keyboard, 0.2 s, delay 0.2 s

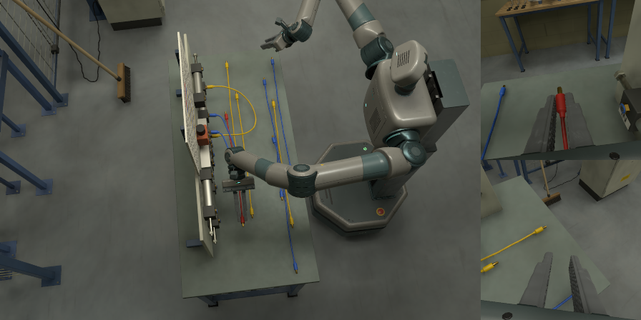R 55 1645 1252, -55 76 35, 57 4 82, 26. L -57 1714 444, 9 49 -87, -99 0 -11, 15. Base. Camera 2715, -4 93 38, 100 4 0

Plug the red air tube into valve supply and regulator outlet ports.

R> a1 L> a1 f1 w2 x15 B 0 -1 0.0
